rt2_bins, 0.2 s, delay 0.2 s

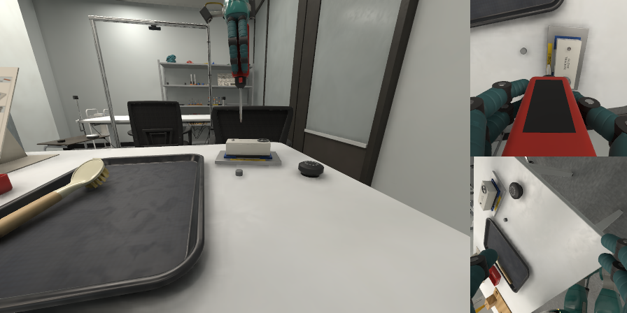R 437 -258 963, 23 60 -77, -27 -72 -64, 109, tips 0 -64 145, 12 63 146, -12 62 147. L 617 203 1003, 2 -7 -100, 94 33 -1, 36, tips 0 27 144, 12 -26 146, -12 -25 146. Base. Head 22 17. Camera 178 36 920, 88 36 -30, 38 -93 0

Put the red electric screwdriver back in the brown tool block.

0 128 128 128 128 128 128 34 128 128 128 128 128 128 128 128 128 103 146 129 130 127 130 213 128 128 128 128 128 128 128 128 128 128 128 128 128 128
